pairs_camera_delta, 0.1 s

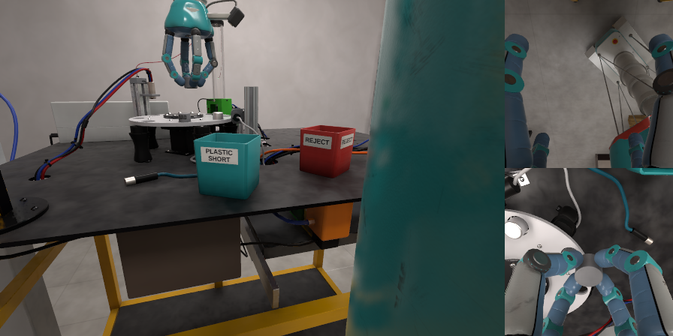R -118 -168 457, -7 94 33, -87 10 -48, 20, tips 0 -17 122, 17 0 122, 0 17 122, -17 0 122. L -294 -119 51, 0 96 30, 50 -26 83, 126, tips 0 73 123, 73 0 123, 0 -73 123, -73 0 123. Camera 149, 0 -95 -30

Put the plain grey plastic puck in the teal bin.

R: position x=+14 y=+0 z=-20 rotation rx=-0.5 ry=+0.3 rz=-1.0 grip=-15 thumb thumb_x=+0 thumb_y=+10 thumb_z=-5 index index_x=-15 index_y=+0 index_z=-8 middle middle_x=+0 middle_y=-15 middle_z=-8 ring ring_x=+15 ring_y=+0 ring_z=-8 | L: rotation rx=+0.1 ry=+0.0 rz=+0.1
